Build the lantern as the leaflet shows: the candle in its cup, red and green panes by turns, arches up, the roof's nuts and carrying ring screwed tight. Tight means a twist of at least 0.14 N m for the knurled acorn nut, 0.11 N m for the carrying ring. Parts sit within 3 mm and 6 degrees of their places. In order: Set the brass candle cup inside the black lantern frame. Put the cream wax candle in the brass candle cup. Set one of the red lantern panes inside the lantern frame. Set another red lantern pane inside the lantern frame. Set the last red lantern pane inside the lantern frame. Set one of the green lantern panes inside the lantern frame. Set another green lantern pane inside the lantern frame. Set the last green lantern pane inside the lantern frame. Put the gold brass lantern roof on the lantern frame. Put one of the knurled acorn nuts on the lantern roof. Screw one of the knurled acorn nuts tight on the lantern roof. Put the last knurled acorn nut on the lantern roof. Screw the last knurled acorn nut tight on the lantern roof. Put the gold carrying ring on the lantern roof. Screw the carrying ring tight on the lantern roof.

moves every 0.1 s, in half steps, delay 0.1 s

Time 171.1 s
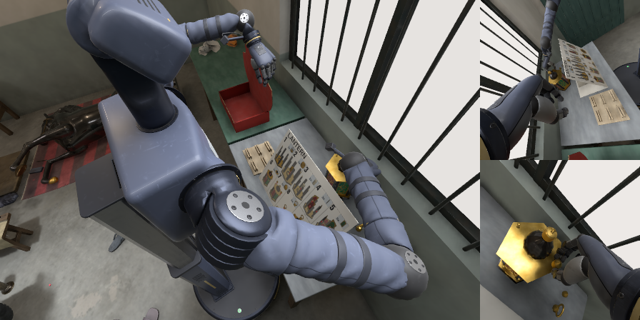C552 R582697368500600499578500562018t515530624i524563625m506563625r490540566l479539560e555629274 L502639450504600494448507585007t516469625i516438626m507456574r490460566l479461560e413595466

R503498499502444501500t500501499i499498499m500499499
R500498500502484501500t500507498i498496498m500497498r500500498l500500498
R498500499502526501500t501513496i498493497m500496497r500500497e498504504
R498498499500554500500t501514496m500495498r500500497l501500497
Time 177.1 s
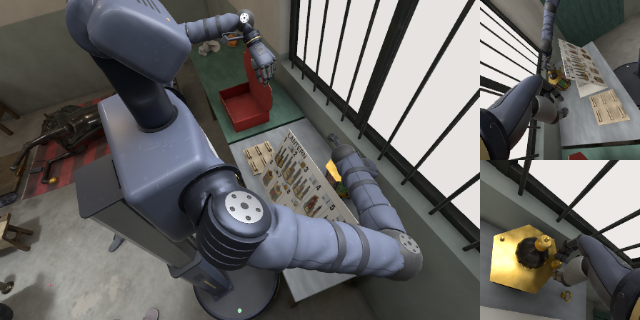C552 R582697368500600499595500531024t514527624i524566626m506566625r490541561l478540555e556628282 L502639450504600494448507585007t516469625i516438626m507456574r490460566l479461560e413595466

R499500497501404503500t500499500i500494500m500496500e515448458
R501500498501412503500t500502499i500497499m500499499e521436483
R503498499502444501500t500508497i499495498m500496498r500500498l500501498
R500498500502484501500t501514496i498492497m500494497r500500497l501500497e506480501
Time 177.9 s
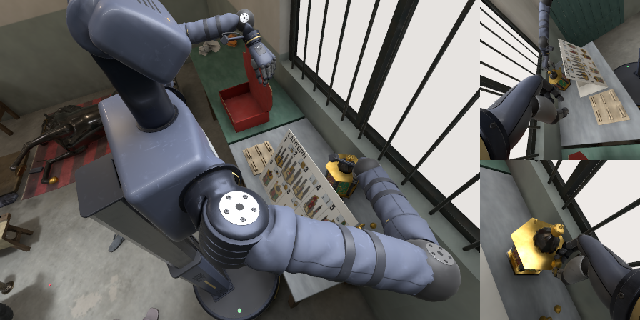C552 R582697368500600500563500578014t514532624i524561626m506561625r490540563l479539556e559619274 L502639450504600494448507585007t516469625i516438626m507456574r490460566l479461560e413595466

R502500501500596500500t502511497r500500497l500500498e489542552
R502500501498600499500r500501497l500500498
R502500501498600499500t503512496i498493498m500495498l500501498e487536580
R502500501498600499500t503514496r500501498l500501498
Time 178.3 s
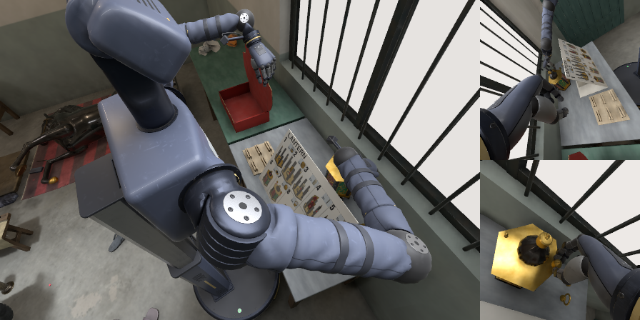C552 R582697368499600500595501531014t514532624i524561625m506561625r490540560l479540554e557627283 L502639450504600494448507585007t516469625i516438626m507456574r490460566l479461560e413595466

R502500501498600499500r500501498
R502500501498600499500l500501499e474522589
R502500501498588499500r500501499
R502498501498550499500
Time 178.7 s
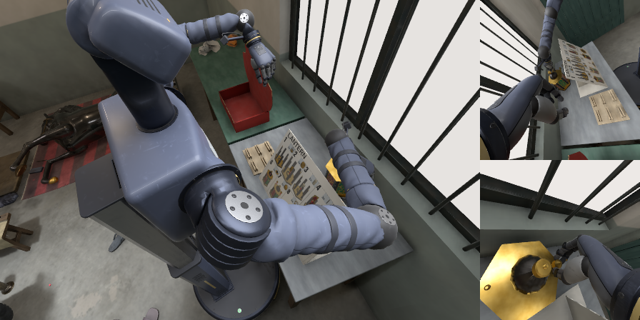C552 R581697368500600501587500451014t514532624i524560625m506560624r490541557l478541551e552634301 L502639450504600494448507585007t516469625i516438626m507456574r490460566l479461559e413595466

Rt503510498i499496499m500497499
R503500499499496502500t501502500i500499500m500499500
R501498498500490500500t500499500i500501500m500501500
R501500498500488500500t500498500i500502500m500502500
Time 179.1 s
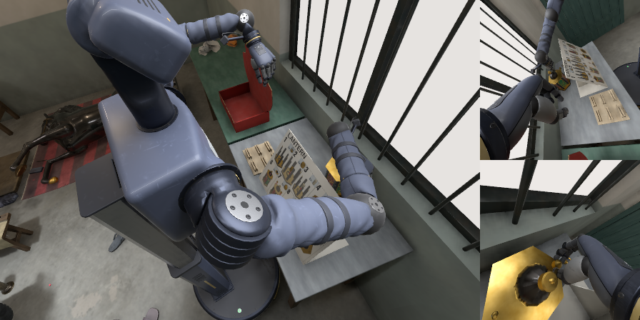C552 R581697368500600500575500434015t514531624i524561626m506561625r490542556l478541551e550635307 L502639450504600494449507585007t516469625i516438626m507456574r490460566l479461560e413595466

R502500501500478500500t500497500i500504500m500504500
R500500500500448500500t500497500i500504500m500504500
R501500498502420501500e526478430
R500502496499406502500i500503500m500502500r500499502l500499501
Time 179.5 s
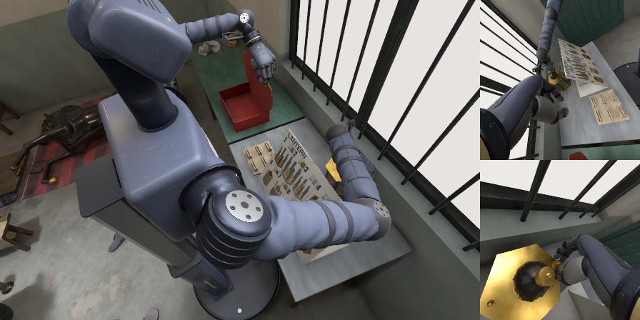C552 R582697368501600500587499451022t514528625i524565626m506564625r490542556l478541551e552634301 L502639451504600494448507585007t516469625i516438626m507456574r490460566l479461560e413595466

R499500497499404502500t501499500r500498506l501498505
R498500499502406501500l500499504e518466420
R498500499502406501500t501507500i500494500m500496501r500500507l501499507
R498500499502404501500t501506500
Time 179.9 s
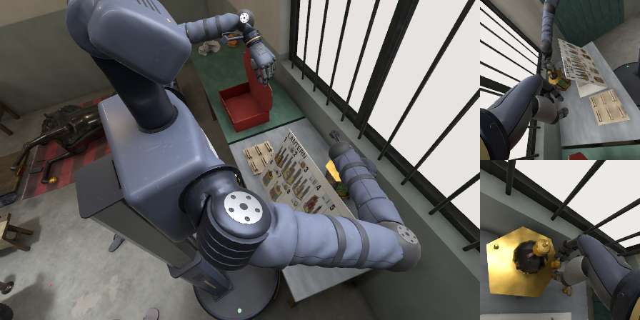C552 R582697368500600499598500518026t514526625i524568626m506566625r490540561l479540555e557628285 L502639450504600494448507585007t516469625i516438626m507456574r490460566l479461560e413595466

R500500500502406501500t500506500i500493500m500495500e512456450
R500500500502410501500t500501500i500493500m500494500l500500501
R500500500501418503500t500504499i499496499m500498499
R503498499502448501500t500511497i499495498m500496498r500500498l500500498
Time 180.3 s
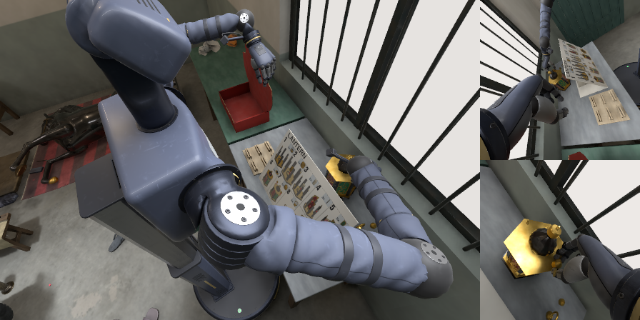C552 R582697368500600499565500576016t515531625i524562627m506562626r490541566l479539560e559619275 L502639450504600494448507585007t516469625i516438626m507456574r490460566l479461559e413595466

R500500500502488501500t501517494i498492496m500493496r500500497
R498500499500534500500t501517494l501500497e487538494
R500498500500570500500t501517494i498491497m500492497r499500497
R500498500500590500500t502516495r499500497l501501497
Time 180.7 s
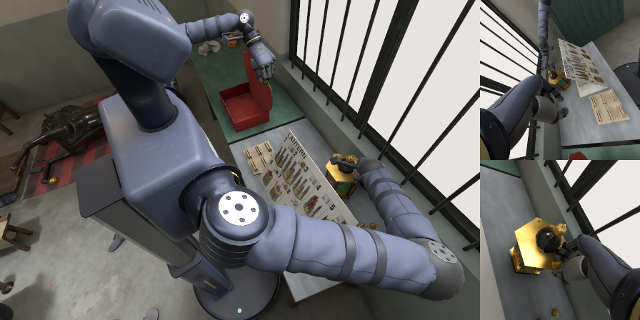C552 R581697368500600499555501584013t515533624i524561625m506561625r491541563l479539557e560618273 L502639450504600494448507585007t516469625i516438626m507456574r490460566l479461560e413595466

R502498501500598500500i498490497
R502498501501600498500r500500497l500500498e486542562
R500498500499600497500l500500498
R500498500498600499500
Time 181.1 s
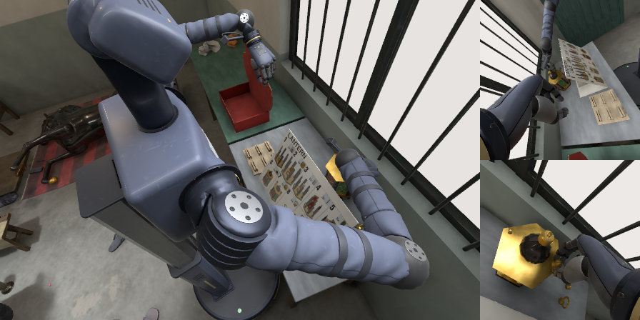C552 R581697368499600500592501538013t514533624i524561626m506561625r490541560l479540555e556629281 L502639450504600494448507585007t516469625i516438626m507456574r490460566l479461560e413595466

R502498501500600500500t503517495r500501498l500501498e484522590
R502498501500600500500
R500498500498598499500e476512588
R500498500497566501500i499493497r500501499l500501499
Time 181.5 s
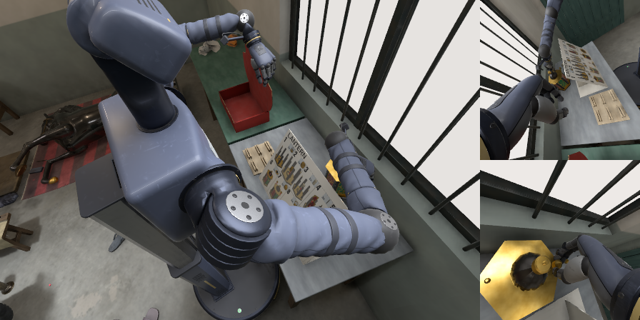C552 R582697368500600501591500458013t514532625i524560625m506560625r490541558l479540552e552635299 L502639450504600494448507585007t516469625i516438626m507456574r490460566l479461560e413595466

R500498500497526501500
R499498497500506500500
Rt504517495i498492498r500501499
R501498498
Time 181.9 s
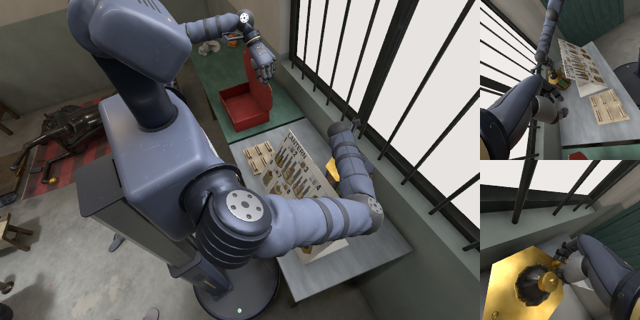C552 R581697368500600500574500432013t514532625i525560625m506561625r490542557l478541551e550636307 L502639451504600494449507585007t516469625i516438626m507456574r490460566l479461560e413595466

hold
R500498500500498500500t503515495i498493497m499494497
R500498500500494500500t501506498i499497499m500497499
R500498500500492500500t500499500i500501500m500501500
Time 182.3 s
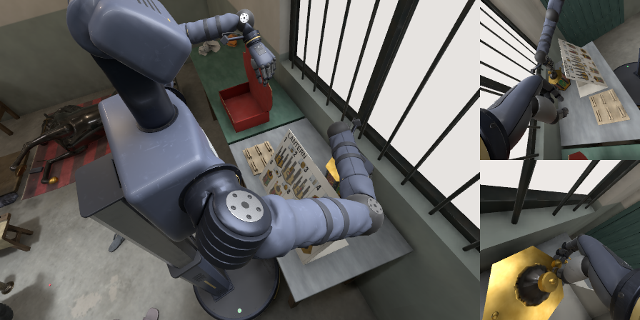C552 R581697368500600500574500433013t515532625i524560626m506560625r490543556l478541551e550636307 L502639451504600494448507585007t516469625i516438626m507456574r490460566l479461560e413595466

R501498498500490500500t500498500i500502500m501502500
R500498500500486500500t500497500i500503500m500503500
R502500501500460500500t500497500i500504500m500504500
R500500500500428500500t500496500i500505500m500506500r500499504l500500502
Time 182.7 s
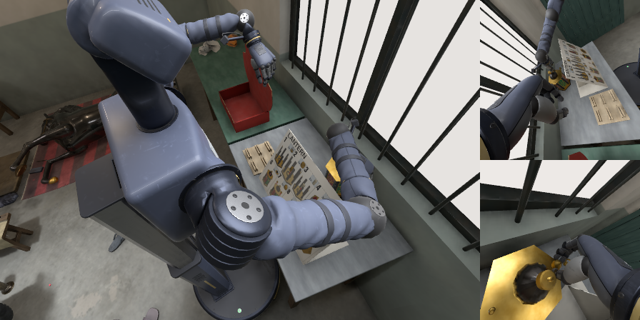C552 R582697368500600500579500439019t515529625i524563626m507563626r490543556l478541551e550636305 L502639450504600494448507585007t516469625i516438626m507456574r490460566l479461560e413595466

R501500498500410500500t500497500l500499503e527474420
R500500496502406501500t500499500m500502500r500497504l501497504
R499500497502406501500r500499505l501498505
R498500499502406501500t500505500i500496500m500497500r500499506l501499505e516464424
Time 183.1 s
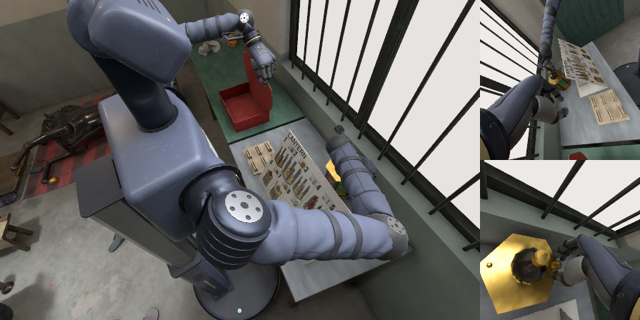C552 R582697368500600500600500494027t515526625i524567626m507568626r490541560l478540554e555631290 L502639450504600494448507585007t516469625i516438626m507456574r490460566l479461560e413595466

R499500502500404500500t500507500i500494500m500494500l500500504
R500500500500404500500i500494500
R498500499501406503500t500501500i499494500m500494500e513452458
R501500498501408503500i499494500m500499500e520438481
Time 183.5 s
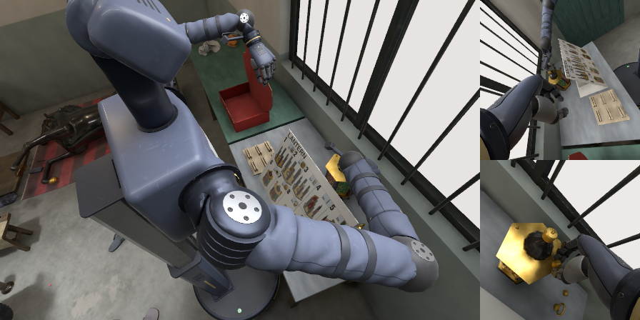C552 R581697368501600499580500560017t515531625i524562626m506563626r490540566l479539560e558624276 L502639450504600494448507585007t516469625i516438626m507456574r490460566l479461559e413595466

R503498499502436501500t500506498i499496498m500497498
Rt501512496i499494497m500495497r500501498l500501498e508476502
R498500499502518501500t501518495i499492497m499493497r500500497l501500497e500502504
R497498501502552501500t501517495i498491497l501501497
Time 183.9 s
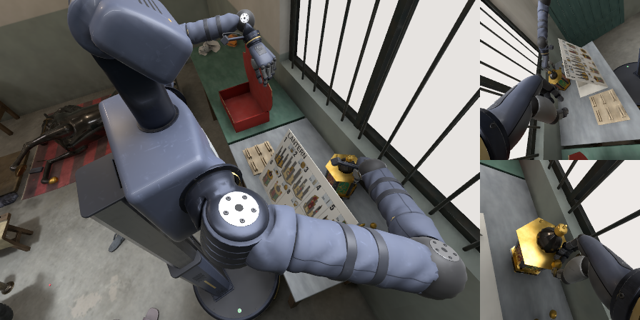C552 R582697368500600499546501589015t515532624i524561626m506561625r490540566l479539559e561615274 L502639450504600494448507585007t516469625i516438626m507456574r490460566l479461560e413595466

R499498502502570501500r500500497l501501497
R501498503500584500500t503515495m500493497r500500497e490540531
R502498501500594500500r500500497l500500498
R502498501499600497500r500500497l500500498
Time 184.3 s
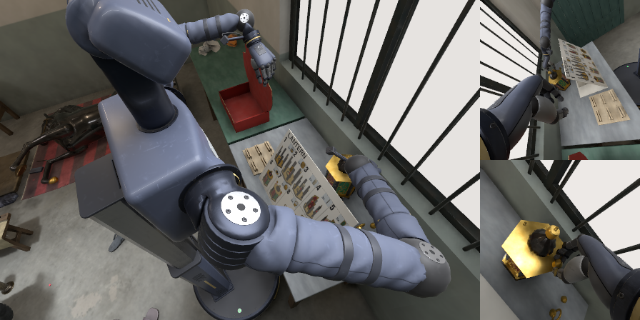C552 R581697368499600500581501559013t514533624i524561626m506561625r490540561l479540555e559622277 L502639450504600494448507585007t516469625i516438626m507456574r490460566l479461560e413595466

R502498501498602499500e486536577
R502498501498600499500r500501497l500501498
R502498501498600499500
R502498501498600499500e474526587
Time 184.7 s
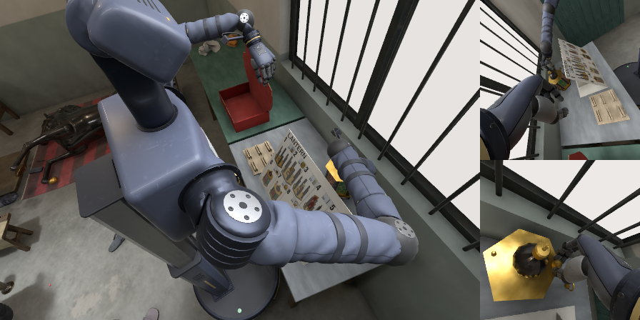C552 R582697368500600500599500490013t514532624i524561625m506561625r491541558l479541553e556630291 L502639450504600494448507585007t516469625i516438626m507456574r490460566l479461559e413595466

R502496501498594499500r499501499l500501499
R500496500498560499500
Rt502513496i499494498m500496498
R501498498500500500500t501504499i500498499m500498499r501500500
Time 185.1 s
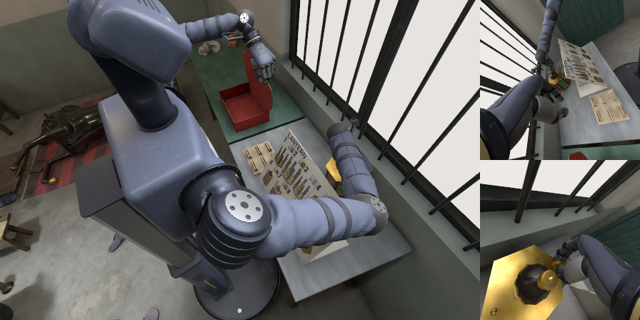C552 R581697368500600500575500434013t514532624i523560625m506561625r490542557l478542552e551634306 L502639451504600494448507585007t516469625i516438626m507456574r490460566l479461560e413595466

R501498498500492500500t500499500i500501500m500501500l500499501
R501498498500488500500t500498500i500502500m500502500
R500498500500482500500t500497500i500503500m500504500
R500500500500454500500t500496500i500504500m500504500
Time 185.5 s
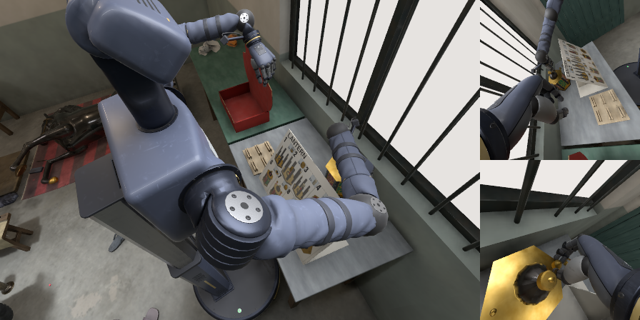C552 R582697368500600500578500437017t514530625i524562625m506562625r491542557l478541552e551634306 L502639450504600494448507585007t516469625i516438626m507456574r490460566l479461560e413595466

R501500498500424500500t501496500i500505500r499499502l501499502e526478435
R500500496499408502500t501498500i500503500m500502500r499499506l501499504
R500500496501406503500
R499500497502406501500e518466420
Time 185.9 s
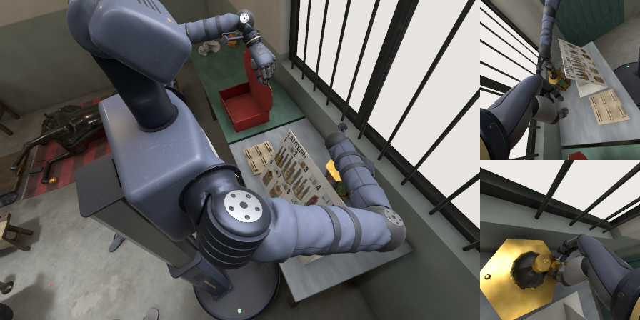C552 R582697368500600499598500480026t515526625i524567625m506566625r490541559l479540554e555630294 L502639451504600494448507585007t516469625i516438626m507456574r490460566l479461560e413595466

R499500502502406501500t500506500i500496500m500497501r500500504l500499504
R499500502500404500500t500507500i500495500m500496501
R500500500500406500500i500495500m500495500e512458446
R501498498502408501500t500501500i500495500m500494500r500500501
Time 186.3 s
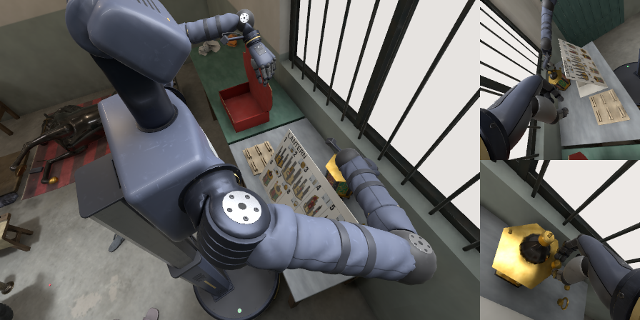C552 R582697368500600499588500548019t515530625i524564625m506564626r490540565l479539559e558624279 L502639450504600494448507585007t516469625i516438626m507456574r490460566l479461560e413595466

R501500498501414503500i500495500m500497500
R503500499502442501500t500504499i499498499m500499499
R500500500502480501500t501511497i499495498m500497498r500500498l500500498
R498500499502524501500t501517495i499494497m500495497r500500497l501500497e496514500
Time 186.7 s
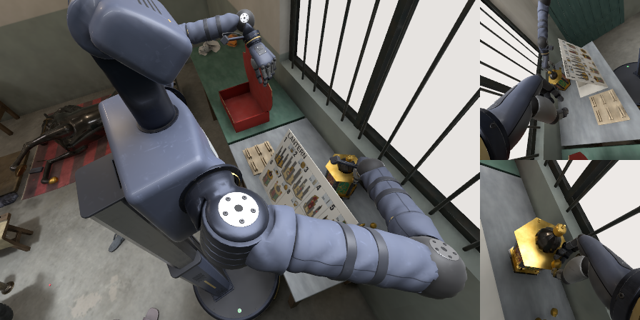C552 R582697368501600499547500588016t515530625i524561626m506561626r490540566l479539560e561614274 L502639450504600494448507585007t516469625i516438626m507456574r490460566l479461560e413595466

R500498500502562501500t500513496i499494498m500496498r500500497
R501498503500584500500m500495498r500500497l501501497
R501498503500596500500t502513496i498493498m500494497r500500497e489544541
R501498503501600498500t503515495i498492497m500493497r500500497l500500498
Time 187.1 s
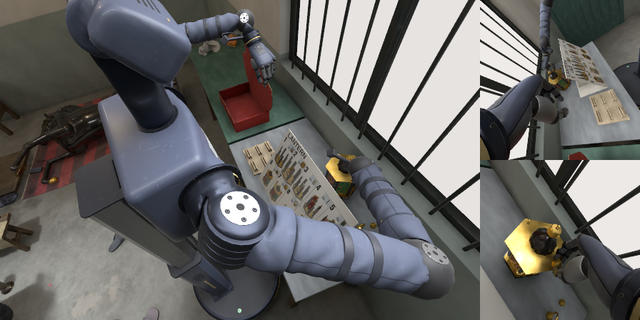C552 R581697368499600500575501566014t514533624i524562625m506561625r490540562l479539556e559621276 L502639450504600494448507585007t516469625i516438626m507456574r490460566l479461560e413595466

R501498503499600497500r500500497l500500498
R504498502498600499500l500500498e484534581
R504498502498600499500t504516495i499493498r500501497l500501498
R502498501498600499500
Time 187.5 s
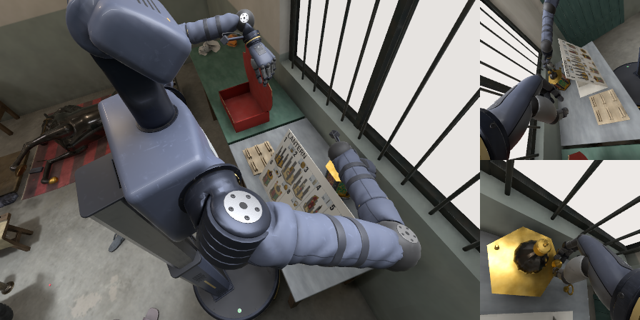C552 R582697368500600500600500498013t514532624i524561625m506561625r490540559l479540554e556629289 L502639450504600494448507585007t516469625i516438626m507456574r490460566l479461560e413595466

R502498501500600500500e474522587
R502498501500578500500r499501499l500501499
R502498501498540499500
hold
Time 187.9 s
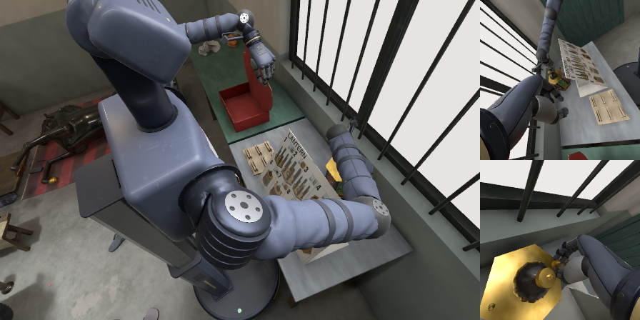C552 R581697368500600501577500436013t514532624i524560625m506560625r490541557l478541552e551634305 L502639451504600494448507585007t516469625i516438626m507456574r490460566l479461560e413595466

Rt505516495r500502499l500501499
hold
hold
hold
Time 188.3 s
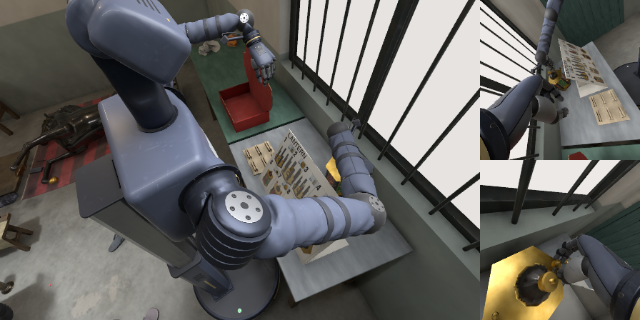C552 R581697368500600500574500432013t515532624i524561625m506560625r490543556l478542551e550635307 L502639450504600494448507585007t516469625i516438626m507456574r490460566l479461560e413595466

R502498501499494502500t502508498i499496499m500497499
R503498499500490500500t500499500i500499500m500499500
R503498499500488500500t500498500i500501500m500501500
R502500501500482500500t500498500i500503500m500503500
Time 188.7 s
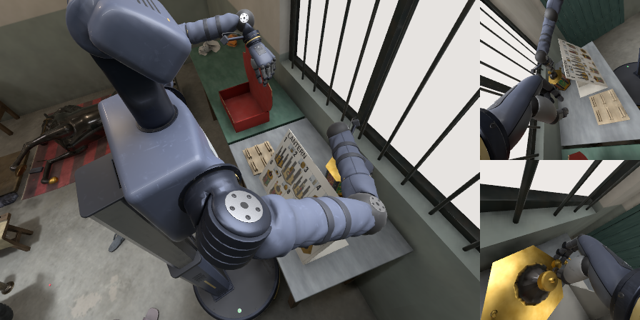C552 R581697368500600500575500434014t515532624i524561625m506561625r490543556l478542551e551634306 L502639450504600494448507585007t516469625i516438626m507456574r490460566l479461559e413595466

R502500501500454500500t500498500i500504500m500505500
R500500500500422500500t501497500i500505500m500505500r500498502l500499502
R499500497499408502500m500504500r500499504l500499503e527472420
R497500496501406503500r500499505l501498505
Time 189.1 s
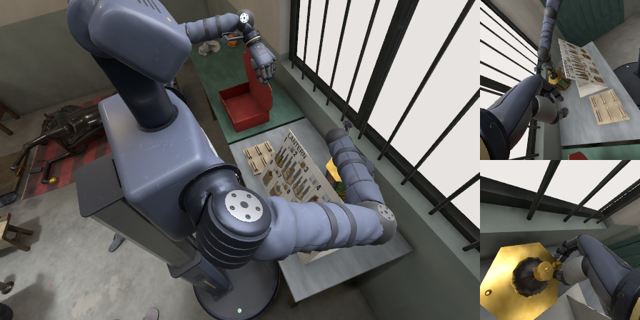C552 R582697368501600500593499463023t514528625i524565625m506565625r490543556l478542551e553633298 L502639451504600494448507585007t516469625i516438626m507456574r490460566l479461560e413595466

R498500499502406501500r500499503l501499503e520464421
R498500499502404501500t500506500i500496500m500496500r500498507l501498506
R500498500500404500500
R500500500500406500500t500506500i499495500m500496500e512458446
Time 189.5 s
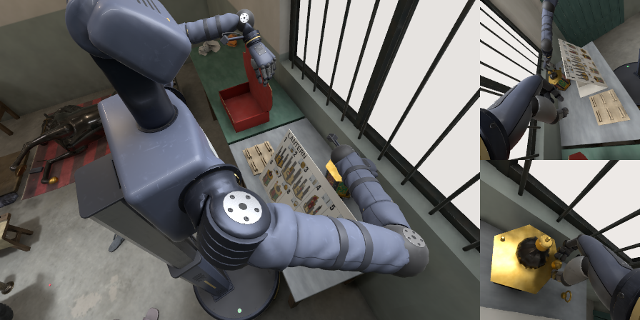C552 R582697368500600500595500532024t515527625i524566625m506567625r490541562l479540557e558625282 L502639450504600494448507585007t516469625i516438626m507456574r490460566l479461559e413595466

R500500500501408503500t500501500i499495500m500495500r500500501
R501500498501414503500i500495500m500500501
R503498499502442501500t499504499i500499500m500499500
Rt500511497i499497498m500497498r500500498l500501498
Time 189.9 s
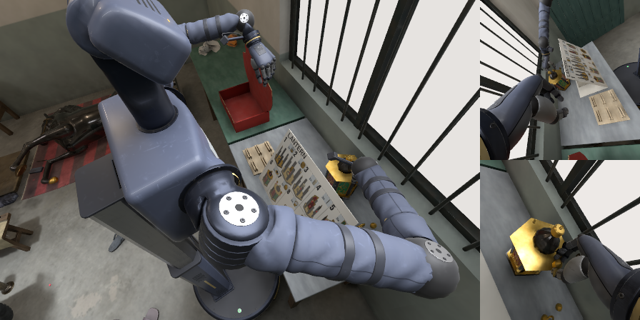C552 R581697368500600499555501584017t516530625i524562626m506562626r490540566l479539560e560616275 L502639450504600494448507585007t516469625i516438626m507456574r490460566l479461560e413595466

R500500500502524501500t501516495i498495497m500494497r500500497l501500497e496512500
R500500500502564501500r500500497l501500497
R502498501500586500500i499493498r500500497l501500497
R504498502500594500500t502515495i499492498m500494497r500500497e488546539
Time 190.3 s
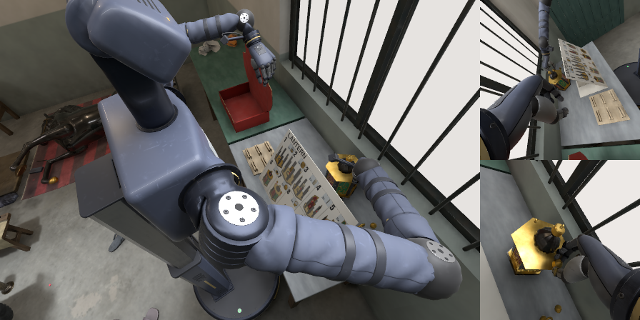C552 R581697368500600500564501577014t515533624i523562625m506562625r490540564l479539557e560618274 L502639450504600494448507585007t516469625i516438626m507456574r490460566l479461560e413595466

R504498502501600498500r500500497l500500498
R501498503499600497500r500500497l500500498e488538572
R502498501498600499500t501516495l500501498
R502498501498600499500t502516495m499494498r500501497l500501498
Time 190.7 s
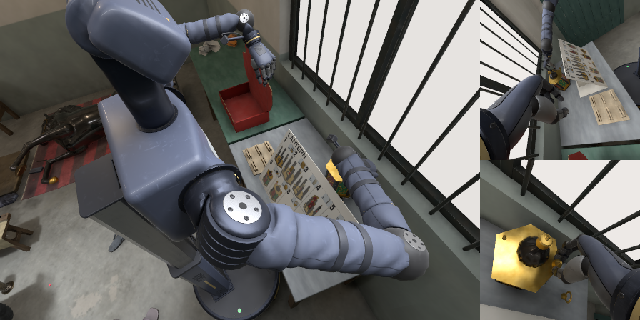C552 R581697368500600501599500517013t515533624i524561625m506562624r490540560l479539554e557628285 L502639450504600494448507585007t516469625i516438626m507456574r490460566l479461560e413595466

R502498501498600499500e476526588
R502498501498600499500l500501498
R502498501498578499500
R501498498497540501500r500501499l500501499
